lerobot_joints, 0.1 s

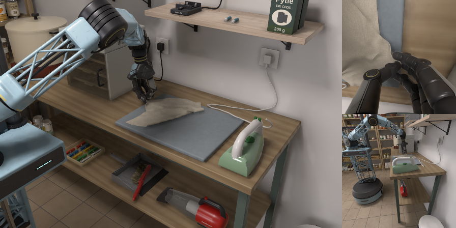R joints -64 58 50 81 -54 63 -53, 43 805 914, 9 8 -99, -100 2 -9, 0, tips 0 -6 175, 30 -8 173, 0 14 180, -30 -8 173. Torso joints 489. Camera 965 -274 1631, -51 70 -50, 81 59 0
{"j1.pos": -64.4, "j2.pos": 57.9, "j3.pos": 50.2, "j4.pos": 80.8, "j5.pos": -54.3, "j6.pos": 62.6, "j7.pos": -53.3, "grip.pos": 0, "thumb_x.pos": 0.0, "thumb_y.pos": -6.1, "thumb_z.pos": 174.8, "index_x.pos": 30.3, "index_y.pos": -8.0, "index_z.pos": 173.2, "middle_x.pos": 0.0, "middle_y.pos": 14.4, "middle_z.pos": 180.3, "ring_x.pos": -30.3, "ring_y.pos": -7.7, "ring_z.pos": 173.2, "t1.pos": 488.6}

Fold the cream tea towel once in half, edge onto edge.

{"j1.pos": -64.2, "j2.pos": 57.4, "j3.pos": 50.4, "j4.pos": 80.7, "j5.pos": -54.0, "j6.pos": 63.0, "j7.pos": -53.7, "grip.pos": 0, "thumb_x.pos": 0.0, "thumb_y.pos": 11.5, "thumb_z.pos": 164.9, "index_x.pos": 30.3, "index_y.pos": -8.6, "index_z.pos": 173.0, "middle_x.pos": 0.0, "middle_y.pos": -3.8, "middle_z.pos": 173.4, "ring_x.pos": -30.3, "ring_y.pos": -8.1, "ring_z.pos": 173.0, "t1.pos": 488.5}
